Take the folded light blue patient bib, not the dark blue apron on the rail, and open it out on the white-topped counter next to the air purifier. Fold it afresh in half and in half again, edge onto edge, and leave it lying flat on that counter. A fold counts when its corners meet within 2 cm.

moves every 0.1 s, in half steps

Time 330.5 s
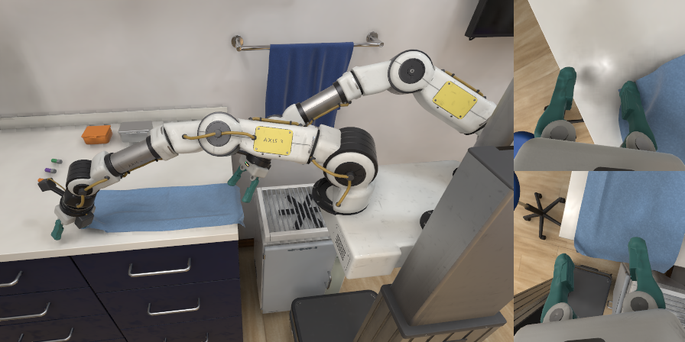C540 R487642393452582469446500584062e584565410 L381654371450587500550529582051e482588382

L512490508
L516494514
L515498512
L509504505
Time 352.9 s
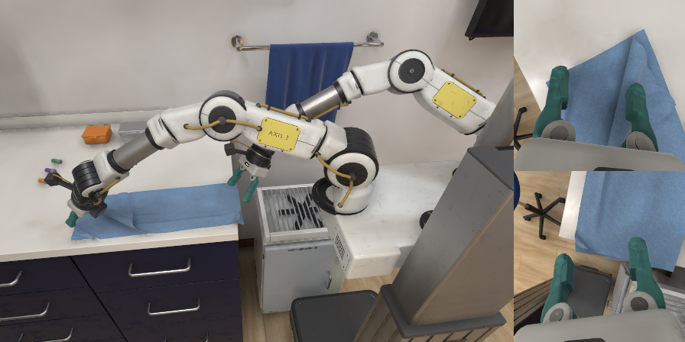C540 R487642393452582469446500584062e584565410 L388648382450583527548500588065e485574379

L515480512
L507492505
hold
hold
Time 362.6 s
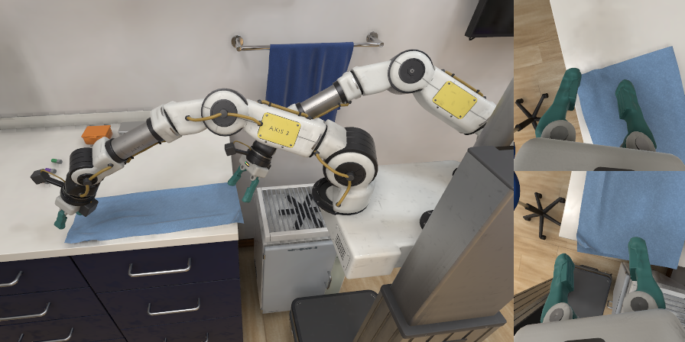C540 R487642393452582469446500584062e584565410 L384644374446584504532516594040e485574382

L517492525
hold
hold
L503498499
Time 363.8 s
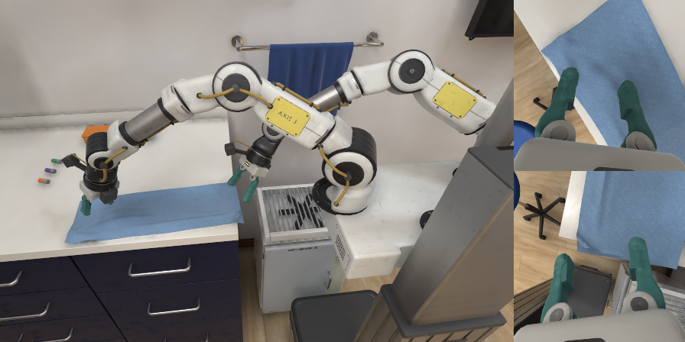C540 R487642393452582469446500584062e584566410 L400642381462592509561518577045e491562385

L563492520488536481500e518478515
L563492519488536481503
L565494519490536481500
L563498519490534481500
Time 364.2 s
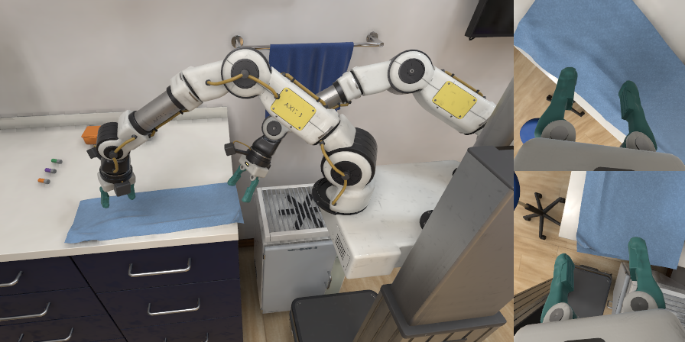C540 R487642393452582469446500584062e584566410 L413641385475597509580515558048e496557388

L563502519488534481500
L562504518488536481500
L563506519488536481500
L562506516490536481500
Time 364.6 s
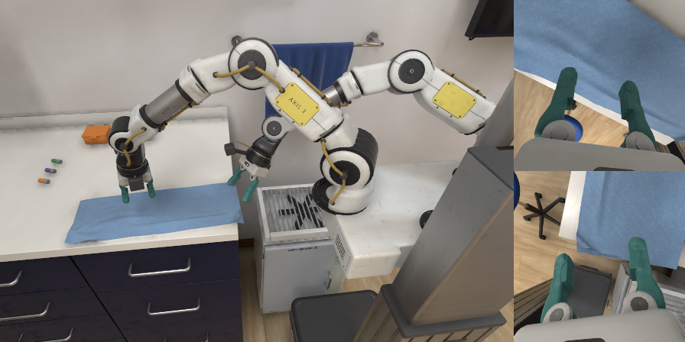C540 R487643393452582469446500584062e584566410 L424642389489599505593508537048e499553390

L562506518488536481500
L558506515490534481500
L539504510494522487500
L518500502498508495500
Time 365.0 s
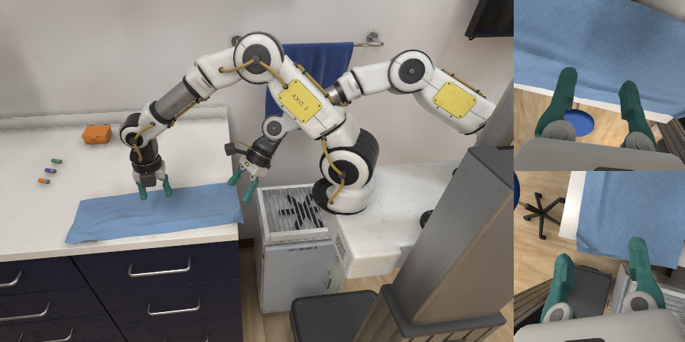C540 R487642393452582469446500584062e584566410 L433643392500600501598500518048e502551392

hold
L503498499
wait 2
R498502493500504500489 L501520498
R492506487499510502479 L501542498500498500500
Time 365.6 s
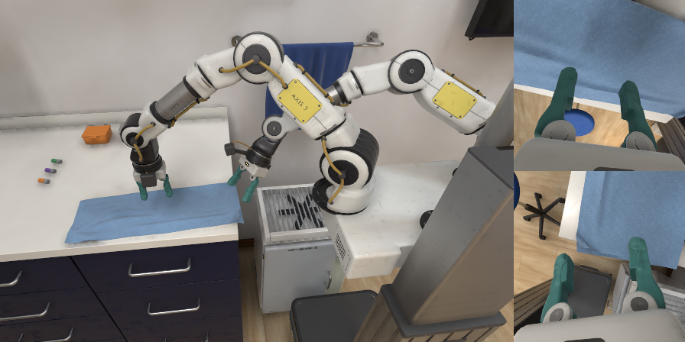C540 R487643393451582470447500585062e584566410 L434645392500600500598500518048e501552392

R489508483499512502500 L499556496
R488508485499512502479 L499552496
R492506487499510502500 L501536498
R493506489501510503492 L503520499
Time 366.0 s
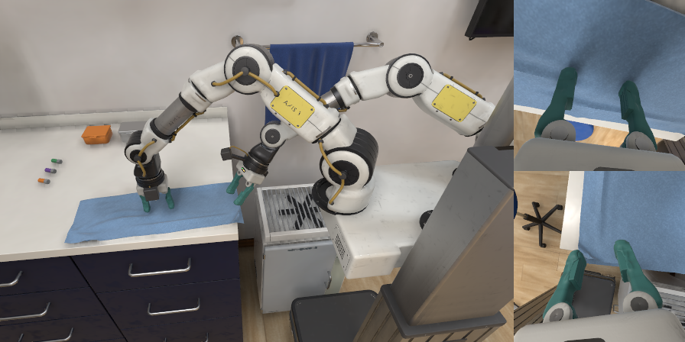C540 R484645390448581473454500589033e582566406 L433655391501600500598499519048e497557392

R494506487501510503500 L503510499
R493506489499510502492 L501510498
R494504487499508502500 L491506501
R493506489500508500492 L483504505
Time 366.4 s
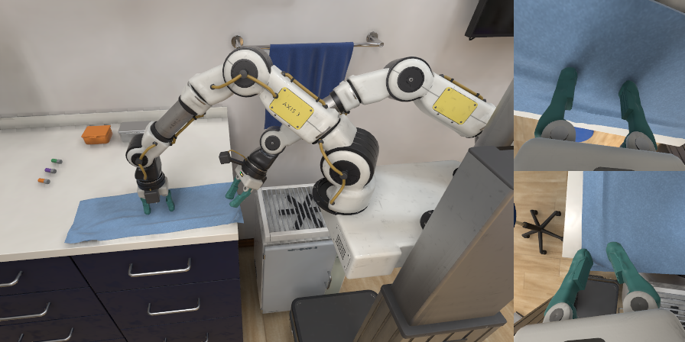C540 R483646388446581477460500592017e580566403 L432657391500600500598500519048e496558393

R491506488500508500500 L477504505
R491506490499510502500 L475504504
R494504492 L484504503e486514485
Le487504472
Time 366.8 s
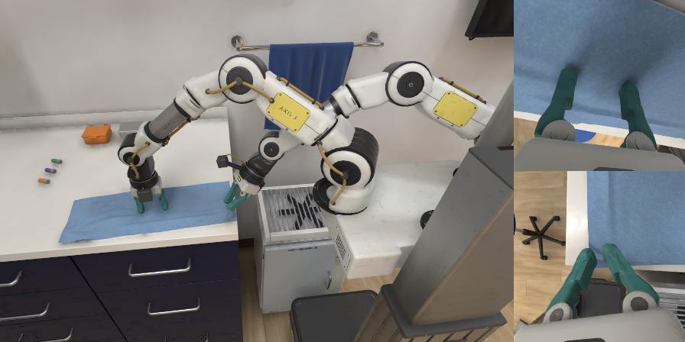C540 R481648386444580479465500594007e579567400 L428657392500600500598500519048e494561392

Le489498464
R501498498500502500493 L497504501e488504468
R496502494500504500500 L489504502e487514478
R494504494500506500500 L484504503e486518486
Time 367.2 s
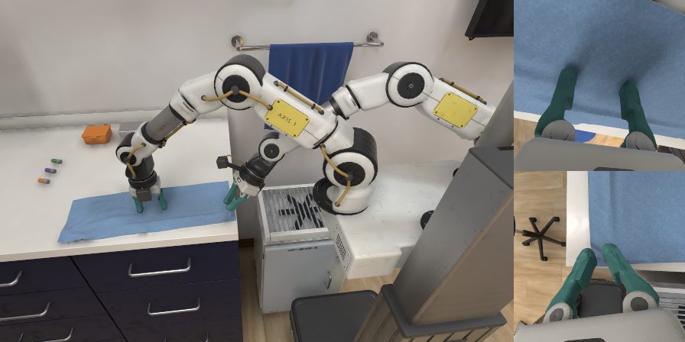C540 R481648386444580480466500594007e578567399 L427657393500600500598500519048e492561386

hold
R501500498
hold
hold
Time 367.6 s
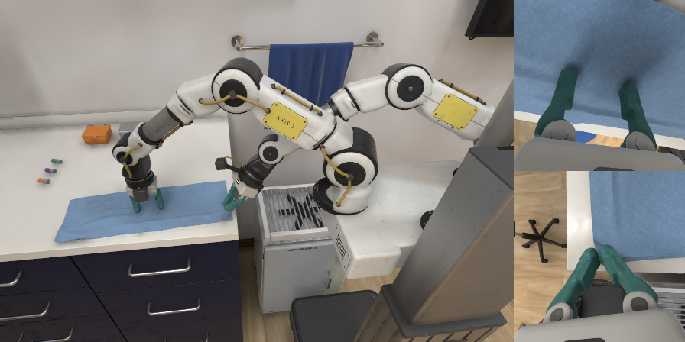C540 R480648385443580481468500595000e578568398 L425657393500600501598500519048e491562385

hold
hold
hold
hold
R500500500
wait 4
Re500506511
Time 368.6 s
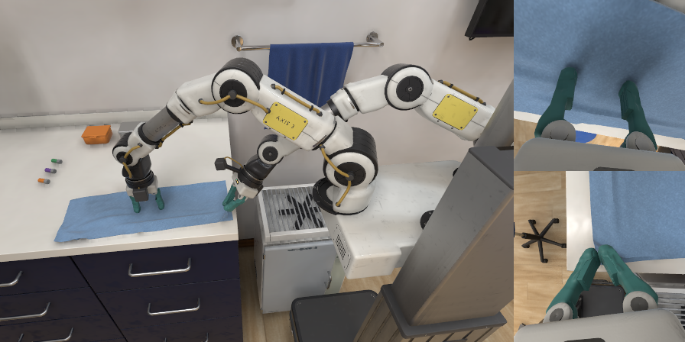C540 R480648385443580481468500595000e578568398 L425657393500600501598500519048e491562385

Re502508518
Re501510520
R503510497
R503528491
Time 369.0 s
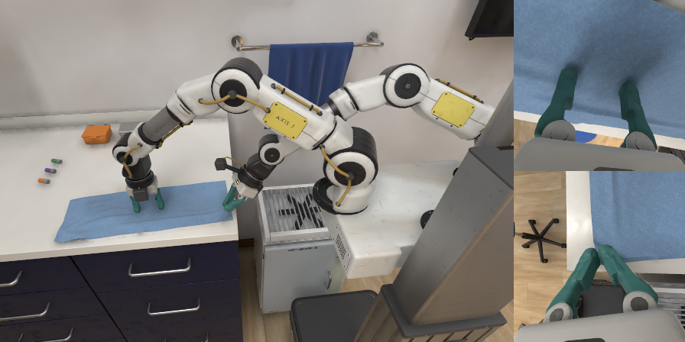C540 R480649385443580481468500595000e578569401 L425657393500600500598500519048e491562385

R497536490
R487530500
R480518510
R479512512
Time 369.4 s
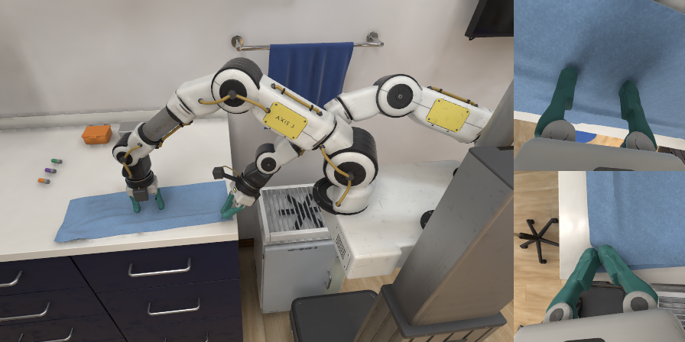C540 R478655385443580481468500595000e576575401 L425657393500600501598500519048e491562385

R484506509
hold
R509498499
R529500491
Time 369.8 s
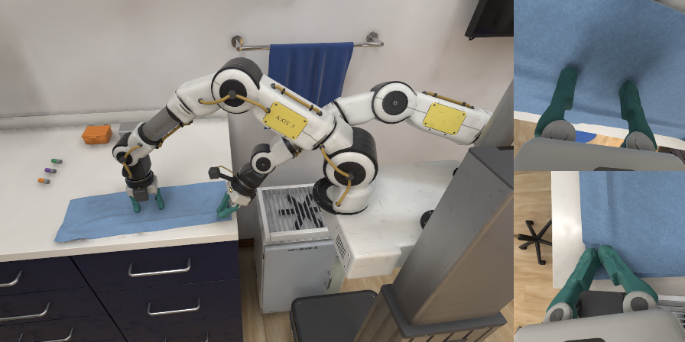C540 R476656386443580481468500595000e575578401 L425657393500600501598500519048e491562385

R541500485
R549500482
R540498484e513474507
R520498492500500500500e509492512
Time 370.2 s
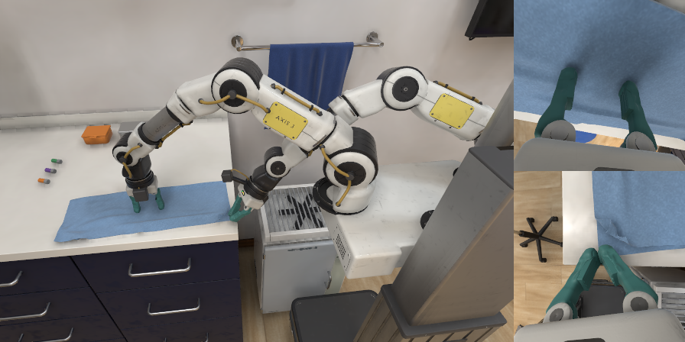C540 R484656383443580481468500595000e578570402 L425657393500600501598500519048e491562385

R505498498e503508516
R500498500500500500520e501510515
R509486499e507494511
R520468497500500500540
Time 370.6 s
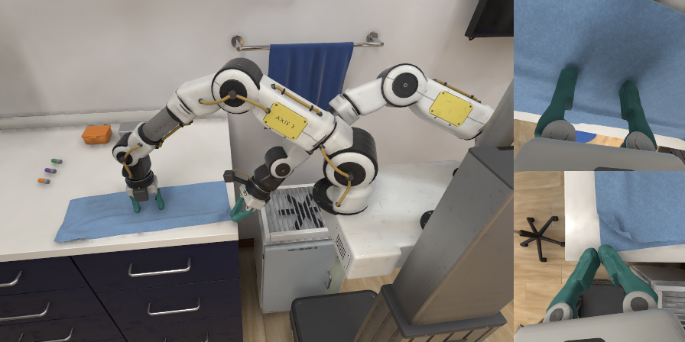C540 R485656382443580481468500595000e579570404 L425657393500600500598500519048e491562385

R528446504500500500540
R533432514500500500540e535442504
R532436522500500500531e536448507
R531454526e531460509
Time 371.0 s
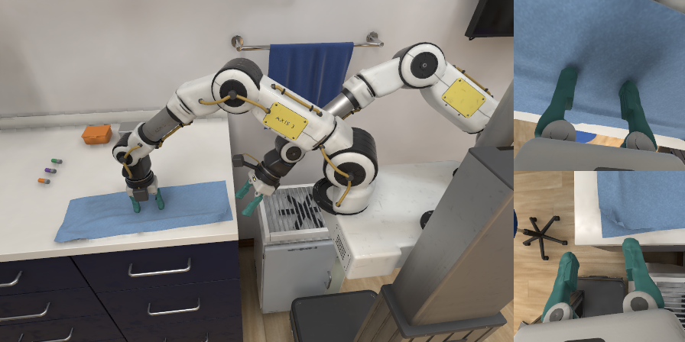C540 R491644385442580482469499595059e586559405 L425657393500600501598500519048e491562385

R522476521e518480509
Re508492503
hold
hold
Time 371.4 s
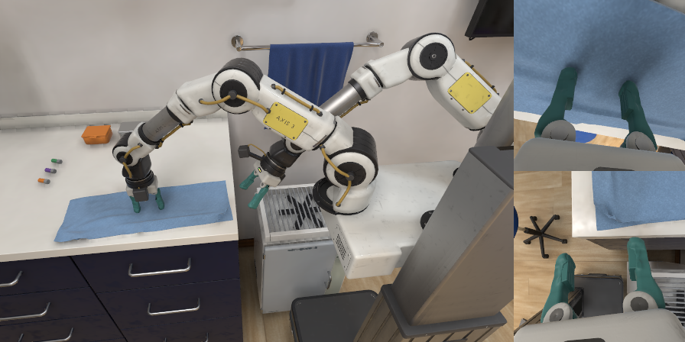C540 R494641387443580482469499595060e588556406 L425657393500600500598500519048e491562385

hold
R467512497
R430526494500500500496e446558472
R414542492e436582464 L500504500
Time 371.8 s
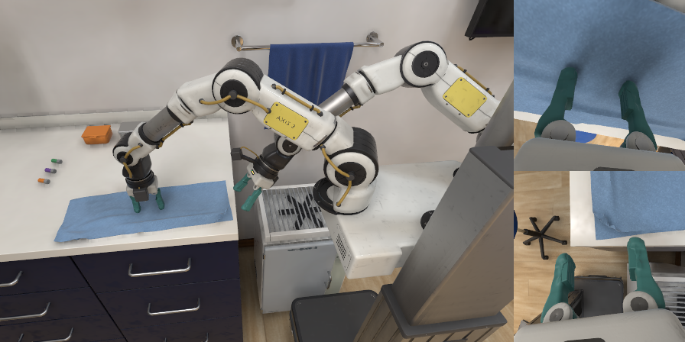C540 R487644387443580481468500595060e584561404 L425657393500600500598500519048e491562385

R422544493
R455530496
hold
R498498499
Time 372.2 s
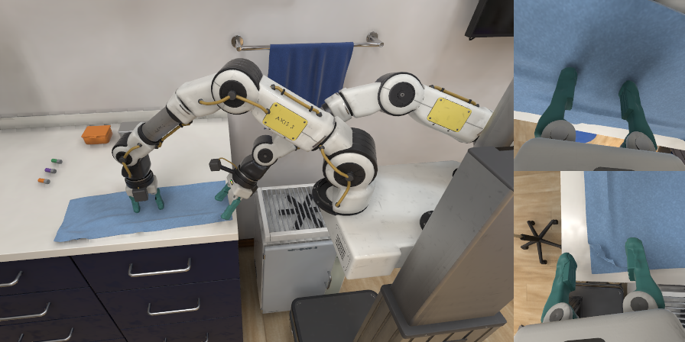C540 R476650386443580481468500595056e576573400 L425657393500600501598500519048e491562385

hold
R500498500500500500500
hold
hold
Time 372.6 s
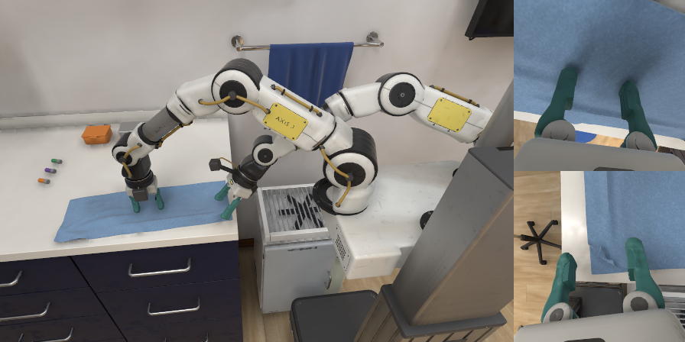C540 R476650386443580481468500595056e576573400 L425657393500600501598500519048e491562385

hold
R496504511503498503494
R490508522505494504488
R486512527507492505500
R487512525505492504500
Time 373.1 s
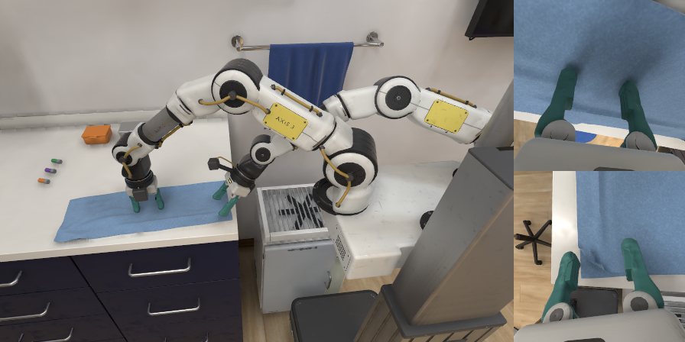C540 R474651389442579482465496594044e576576402 L425657393500600501598500519048e491562385

R492514516503496503500
R497514508
R500514500
R500514500
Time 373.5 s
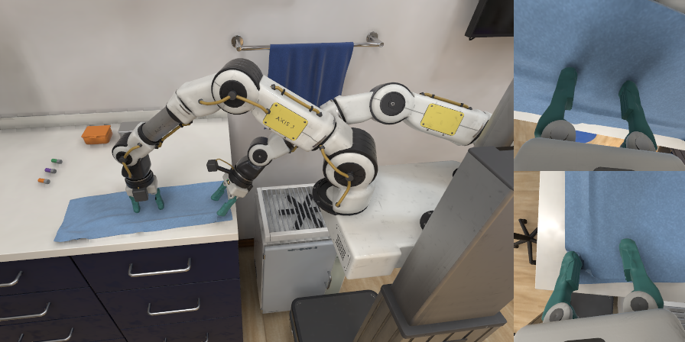C540 R473655392442579482464495593044e575580402 L425657393500600500598500519048e491562385

hold
hold
hold
hold
R510500495
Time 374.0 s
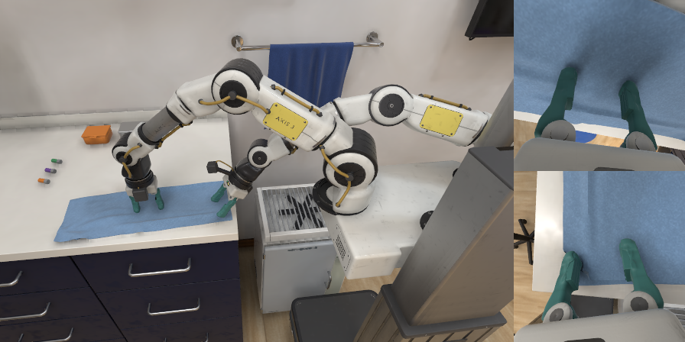C540 R473655392441579482464495593044e575581402 L425657393500600501598500519048e491562385

R520502492
R525502490
R525502490
R525500490
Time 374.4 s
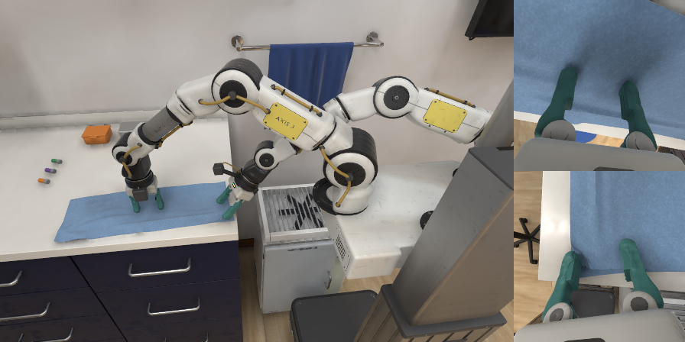C540 R477656390441579482464495593044e576577403 L425657393500600500598500519048e491562385

R525500490
R525500490
R524498492
R521482495
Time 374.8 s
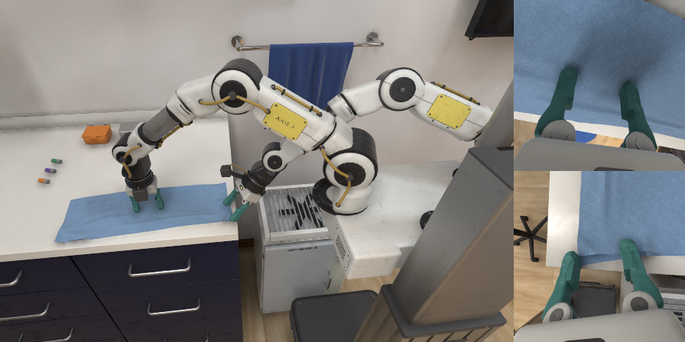C540 R482656388441579482464495593044e578572404 L425657393500600500598500519048e491562385

R516460502502500501512
R522440516
R530432530500500500516
R534440529
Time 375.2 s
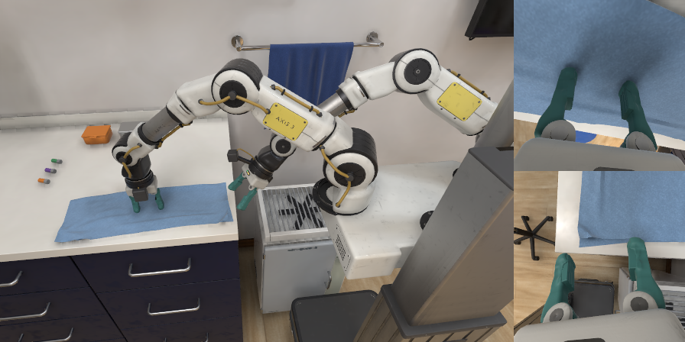C540 R487644392441579483464494593060e583563405 L425657393500600501598500519048e491562385

R531458520
R521480507
R508492501
hold
hold
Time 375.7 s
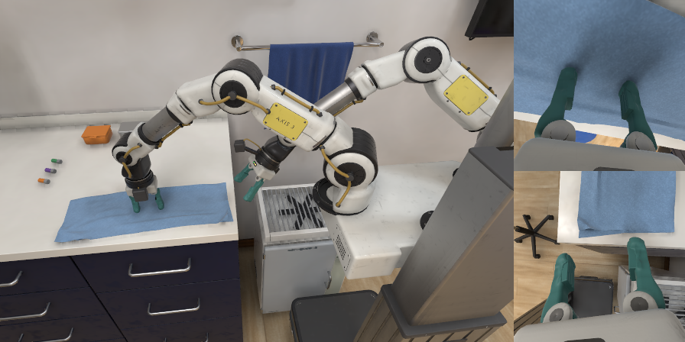C540 R490640394441579482464494593060e588558407 L425657393500600501598500519048e491562385

hold
R515504505496500511500 L503502499500498500490
R528508512491500524500 L503502499500498500490
R536510517489502532500 L504504499500500500490
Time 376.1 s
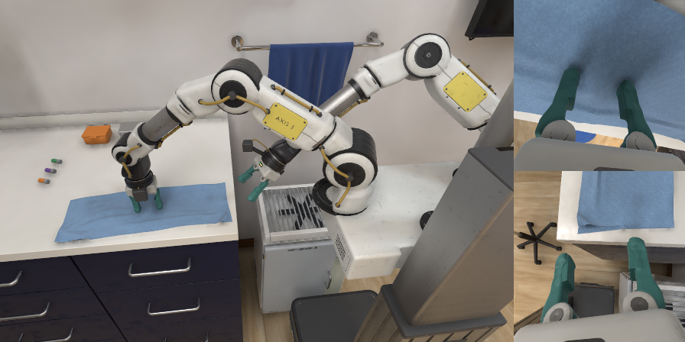C540 R493641395433572480465494593060e590558412 L425657393500600501598500520039e491562385

R534510517489504532500 L504504499500500500490
R531512513489502532500 L503506499500500500490
R529512513488502534500e544564586 L503506499500500500490
R529512515488502534500 L503508499498500499490
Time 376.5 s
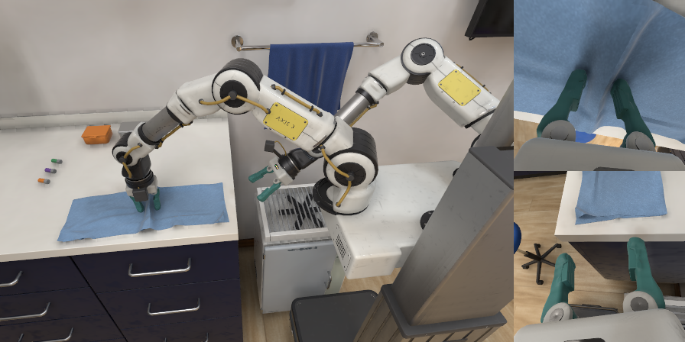C540 R500644398419554477468494595060e599566429 L425657393500600501598500519029e491562385

R525512513489502532500 L503508499498500499490
R516508510492502523500 L503510499500500500490
L503510499500500500490
R501500498
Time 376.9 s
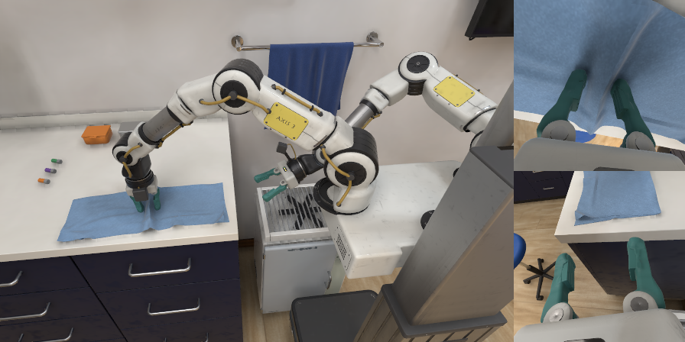C540 R502645400413542475470494595060e605577438 L425657393500600500598500520028e491563385

hold
L503508499500500500490
L503508499500500500491
L504506499501500498494
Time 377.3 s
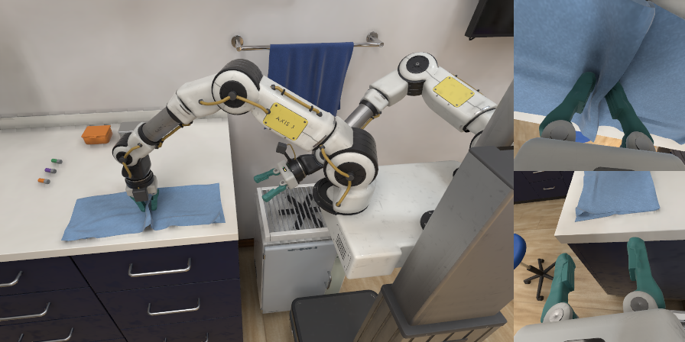C540 R502646400413542475470494595060e605577439 L425657393500600500598500520005e491563385

L504506499501500498495
hold
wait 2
Re491488490
Re488482487
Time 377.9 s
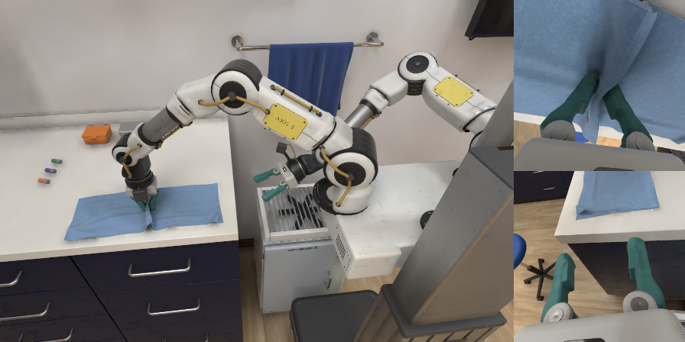C540 R502646400413542475470494595060e605577438 L425657393500600500598500520003e491563385

R508506503497500509500 L510488501
R514516509492502523500 L518464504500500500500
R518524515489504532500 L532442511499502504500
R518524515489504536500 L544430518499502508500
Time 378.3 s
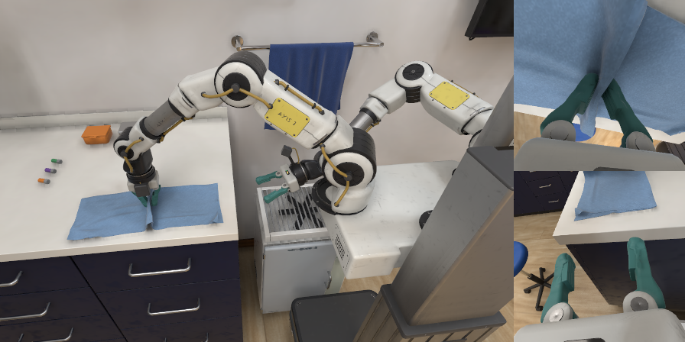C540 R504649401408530475472495596060e609587443 L428652394499600500598501519002e495557386

R514528514489504536500 L553426523498502512500
R510530512489504536500 L556424527497502514500
R506532513488504534500 L559424530496502516500
R507532511489502532500 L561424531496502516500
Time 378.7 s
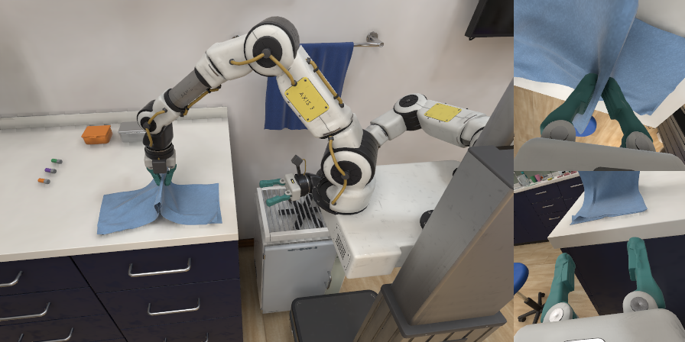C540 R505655405403505476476496597060e617611445 L439637400489599499598511518002e509543387

R509532510489502532500e488556479 L561426531496502516500
R509532510490502533500e479550475 L563424531498504516500
R507530509491504531500e478548473 L563424531498504518500
R506524506490504528500e481550470 L563426531496502518500
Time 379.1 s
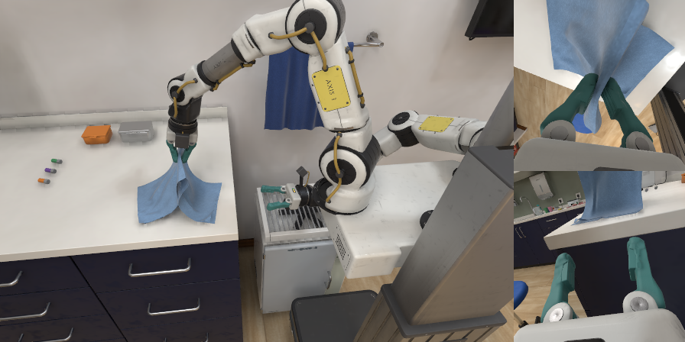C540 R507661407404482478478498598060e614622440 L451622406476597497596524515002e527533384

R505514504493502521500 L561430531496502518500
R505510504 L561434532498504518500
L559438532498504518500
L561438532497502520500
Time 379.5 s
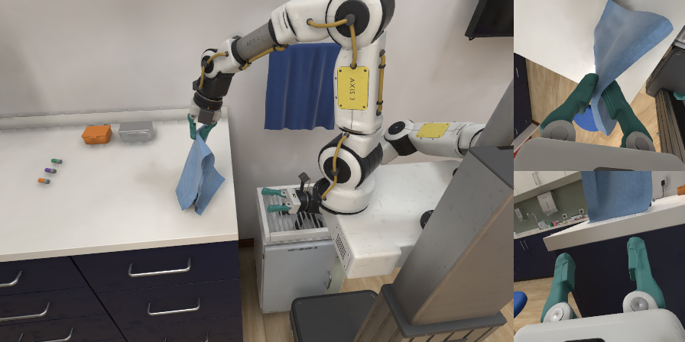C540 R507664408406472479479500598060e612626437 L462609413464593496592536512002e542528376

L564446529496502518500
L566456528496502516500
L568472524498502512500
L569488521499500508500
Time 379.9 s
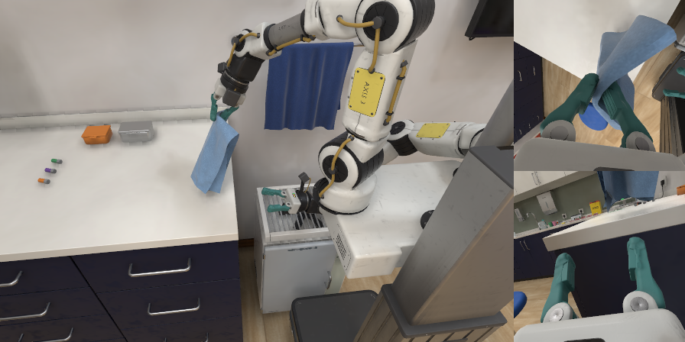C540 R507664408406472480479500598060e612626437 L475601419453588495588547510002e551528368

L569500516499500504500
L567506515499500504500
L550504509
L526500505
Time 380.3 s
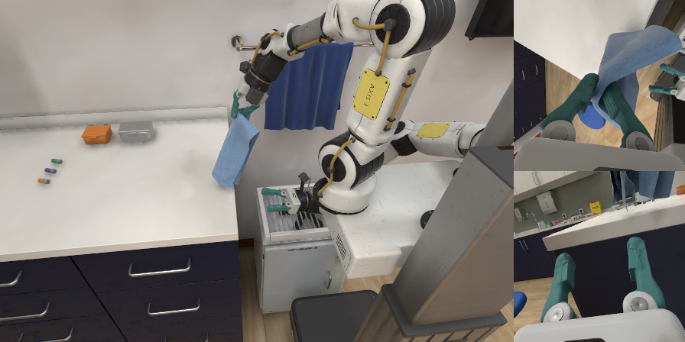C540 R507664408406473480479500598060e612626437 L487601422450587495586550510002e555528364

hold
hold
hold
L503498497
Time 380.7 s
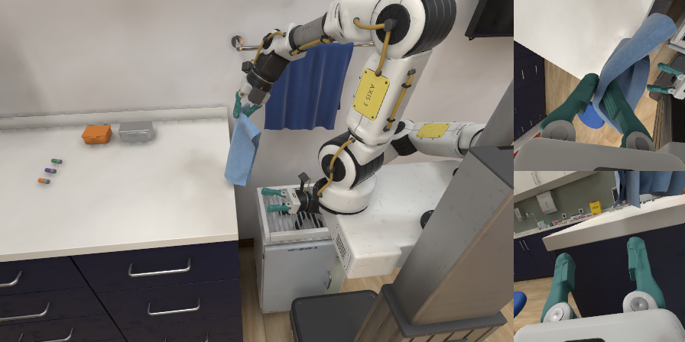C540 R507664408406473480479500598060e612626437 L488601423451587494586550510002e555528364

hold
hold
hold
hold
